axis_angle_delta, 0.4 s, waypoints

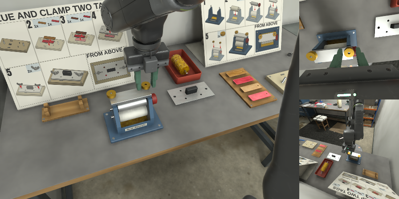R 544 -107 133, 0 0 -100, -41 -91 0, 35. Base. Camera 210 187 535, 50 -47 -72, -66 -75 2

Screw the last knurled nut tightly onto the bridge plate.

position: 0.0 0.0 0.0; rotation: -0.74 0.63 -0.24 0.1; gripper: 0.0
base: 0.0 0.0 0.0
